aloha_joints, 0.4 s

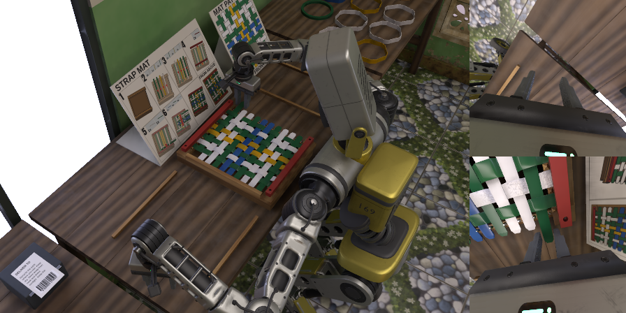R joints 89 33 -79 88 -91 101 -37, 491 -151 54, 0 -1 -100, 100 2 0, 24. L joints 109 105 -84 104 91 -115 -62, 257 537 106, 0 -1 -100, 88 48 0, 50. Torso joints 237. Base. Camera -202 878 1206, 38 -53 -76, -82 -58 0
[1.909, 1.828, -1.474, 1.815, 1.595, -2.004, -1.077, 0.45, 1.558, 0.578, -1.384, 1.531, -1.593, 1.756, -0.641, 0.22, 0.237, 0.000, 0.000, 0.000]

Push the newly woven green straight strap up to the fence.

[1.909, 1.828, -1.474, 1.815, 1.595, -2.004, -1.077, 0.45, 1.548, 0.653, -1.380, 1.550, -1.597, 1.753, -0.697, 0.22, 0.237, 0.000, 0.000, 0.000]
